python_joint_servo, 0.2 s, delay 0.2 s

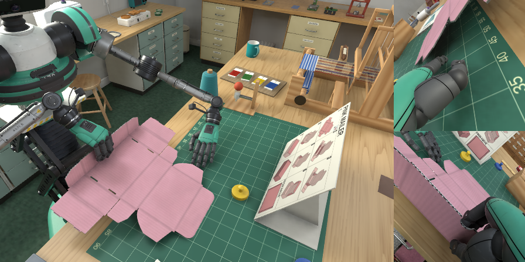R joints 48 44 -58 136 34 -88 54, 380 -53 1010, 2 1 -100, 94 34 2, 0, tips 16 43 122, 21 57 125, 5 53 125, -13 49 121, -27 53 109. L joints 55 29 -41 35 99 -75 -92, 582 253 853, 5 -19 -98, -24 95 -20, 45, tips 53 -88 74, 27 -143 97, 4 -153 102, -17 -145 97, -40 -122 87. Torso joints 330. Base. Camera 949 -414 1615, -39 66 -64, 85 53 3
right.servo_j([0.845, 0.770, -1.018, 2.375, 0.602, -1.536, 0.945])
right.gripper.move(0.000)
right.move_thumb(0.016, 0.043, 0.122)
right.move_index(0.021, 0.057, 0.125)
right.move_middle(0.005, 0.053, 0.125)
right.move_ring(-0.013, 0.049, 0.121)
right.move_little(-0.027, 0.053, 0.109)
left.servo_j([0.968, 0.510, -0.719, 0.604, 1.736, -1.307, -1.612])
left.gripper.move(0.045)
left.move_thumb(0.053, -0.088, 0.074)
left.move_index(0.027, -0.143, 0.097)
left.move_middle(0.004, -0.153, 0.102)
left.move_ring(-0.017, -0.145, 0.097)
left.move_little(-0.040, -0.122, 0.087)
torso.move(0.330)
base.move(0.000, 0.000, 0.000)

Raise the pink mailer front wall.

right.servo_j([0.849, 0.769, -1.015, 2.377, 0.606, -1.541, 0.945])
right.move_thumb(0.015, 0.058, 0.115)
right.move_index(0.020, 0.046, 0.121)
right.move_middle(0.005, 0.046, 0.121)
right.move_ring(-0.012, 0.049, 0.120)
left.servo_j([0.870, 0.535, -0.728, 0.801, 1.778, -1.180, -1.484])
left.gripper.move(0.046)
left.move_thumb(0.052, -0.088, 0.074)
left.move_index(0.027, -0.144, 0.097)
left.move_middle(0.004, -0.153, 0.103)
left.move_little(-0.040, -0.123, 0.085)
torso.move(0.328)
